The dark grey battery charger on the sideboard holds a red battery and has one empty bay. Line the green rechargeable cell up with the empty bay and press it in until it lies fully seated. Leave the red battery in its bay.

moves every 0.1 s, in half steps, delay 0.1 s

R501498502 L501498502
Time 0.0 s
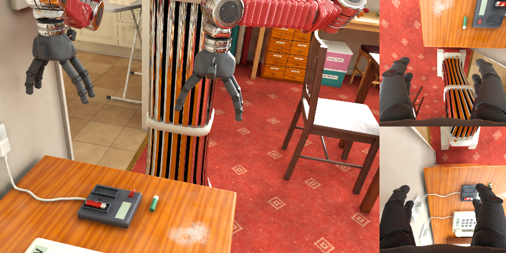C531 R424592443500600500598500480126t518426647i518574647m482574647r482426647e421560520 L518592433500600500402500520126t518574647i518426647m482426647r482574647e592533467

R508502510 L492492495t500496500i500504500m500504500r500496500
R518510523 L476484483t500493500i500508500m500508500r500492500
R532520537 L458474469500498500500t500490500i500510500m500510500r500490500
R540526547 L445470459t500490500i500510500m500510500r500490500
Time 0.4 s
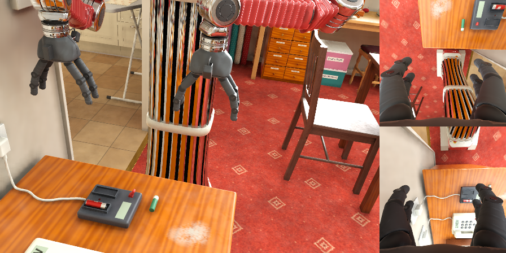C531 R426594446500600500598500480126t518426647i518574647m482574647r482426647e422561522 L515590430500600500402500520120t518568647i518432647m482432647r482568647e590532466

R548534556 L434464451500498500500t500491500i500510500m500510500r500490500
R552536561 L430460448500498500500t500494500i500510500m500510500r500490500
R555538564 L427458445498496501500t500495500i500511500m500511500r500489500
R557538564 L427458445t500494500i500511500m500511500r500489500
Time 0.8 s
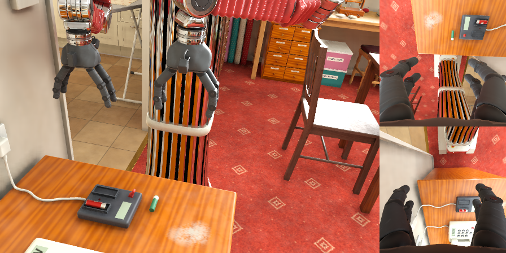C531 R436602457500600500598500480126t518426647i518574647m482574647r482426647e426566534 L501583420500600501402500518096t518557647i518445647m482445647r482555647e575529459

R550536558e530516559 L434462451498498501500t500493500i500511500m500511500r500489500
R542528548 L445468459t500492500i500511500m500511500r500489500
R528518532 L464478473498498501500t500492500i500512500m500512500r500488500
R512504515 Lt500492500i500512500m500512500r500488500
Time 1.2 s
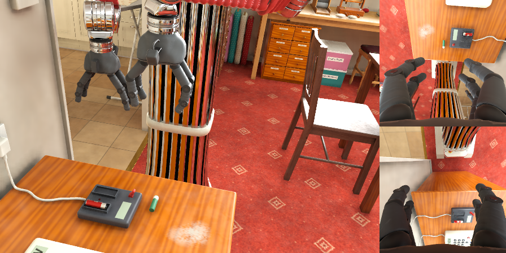C531 R446609468500600500598500480126t518426647i518574647m482574647r482426647e431569546 L488577410500600501401500516074t518549647i518458647m482458647r482542647e559522454

Lt500492500i500512500m500512500r500488500
Lt500492500i500511500m500511500r500489500
L501496502500500500500t500491500i500505500m500505500r500495500
Lt500490500i500504500m500504500r500496500
